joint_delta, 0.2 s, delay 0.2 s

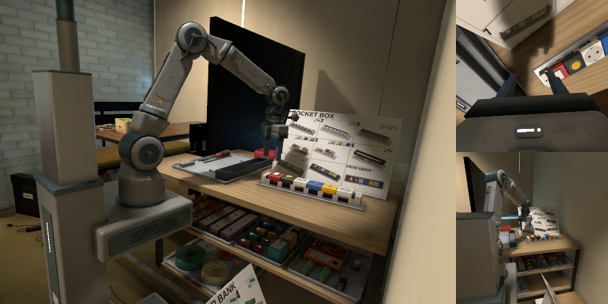R joints 8 20 -25 104 10 58 -14, 480 -221 98, 0 0 -100, -38 -92 0, 66. Torso joints 462. Base. Camera -367 -729 323, 74 64 -22, 66 -75 5

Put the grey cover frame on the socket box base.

R441454551560467475452500
